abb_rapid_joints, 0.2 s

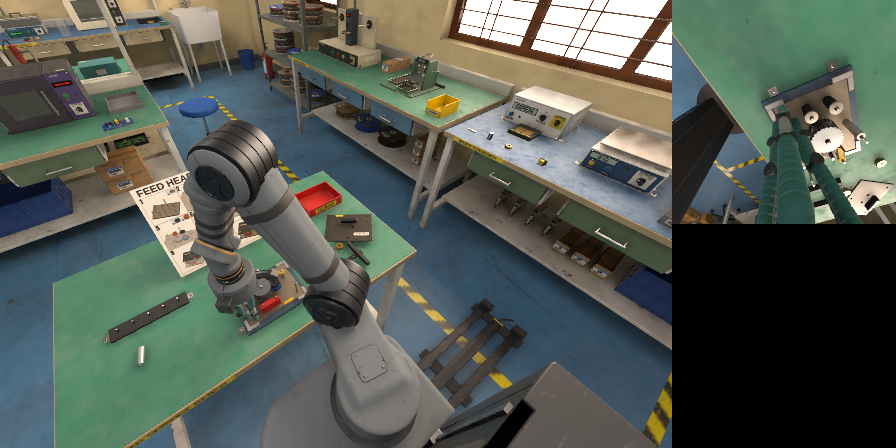R joints 12 -47 23 139 -4 22 -81, 418 115 51, 0 0 -100, 94 35 0, 20. Torso joints 727. Base. Camera 5 122 762, 56 -40 -72, -58 -81 0
MoveAbsJ [11.7,-47.1,22.8,138.5,-4.5,21.6,-81.4], vmax, fine, tool0;
g_MoveTo 20.0;
Set_torso [727.4];
Set_base [0.0,0.0,0.0];

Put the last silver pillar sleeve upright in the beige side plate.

MoveAbsJ [11.5,-46.8,20.6,138.3,-5.3,24.3,-82.0], vmax, fine, tool0;
g_MoveTo 27.7;
Set_base [0.0,-0.1,0.0];
